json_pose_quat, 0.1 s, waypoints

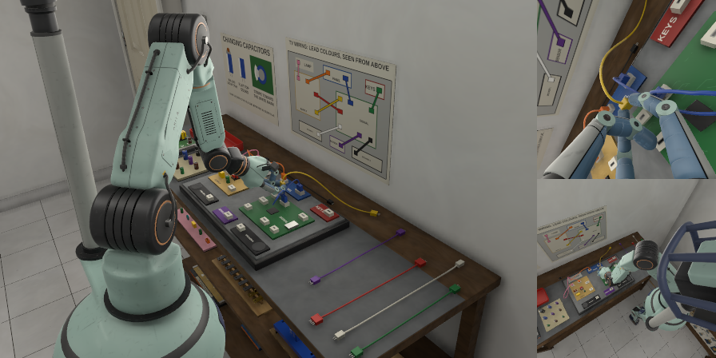R 474 279 86, 77 -1 -64, -64 -1 -77, 21, tips 0 28 101, 14 4 147, -13 3 146. Base. Camera -134 -715 758, 43 76 -49, 84 -53 -8
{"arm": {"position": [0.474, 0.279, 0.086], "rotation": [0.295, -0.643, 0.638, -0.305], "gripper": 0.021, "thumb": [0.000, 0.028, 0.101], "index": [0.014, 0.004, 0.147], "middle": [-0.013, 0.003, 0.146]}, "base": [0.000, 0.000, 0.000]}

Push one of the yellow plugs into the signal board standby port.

{"arm": {"position": [0.466, 0.285, 0.086], "gripper": 0.006, "thumb": [0.000, 0.029, 0.102], "index": [0.002, 0.002, 0.142], "middle": [-0.001, 0.000, 0.140]}, "base": [-0.001, 0.001, 0.000]}
